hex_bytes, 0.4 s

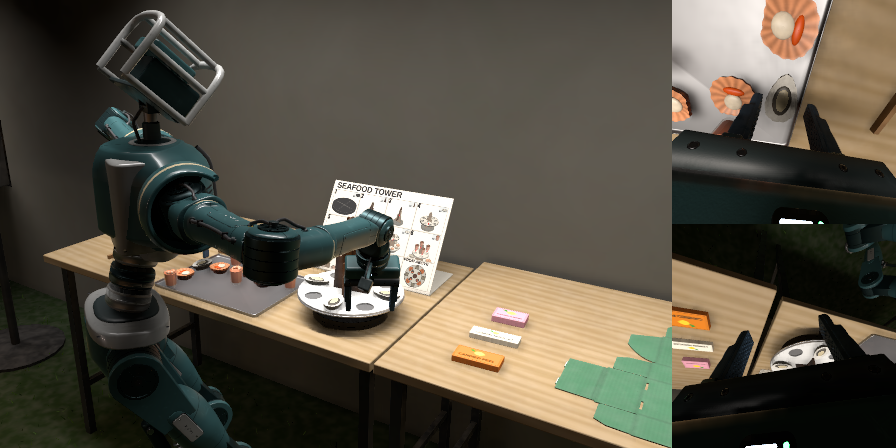R 75 591 1205, 0 95 32, -100 0 -1, 82. L -440 729 1867, 0 100 0, -83 0 56, 52. Base. Camera 1543, 0 32 95, 100 0 0

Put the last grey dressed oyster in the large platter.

8127FE83C80080080040C7FF80183D800800800862800800800
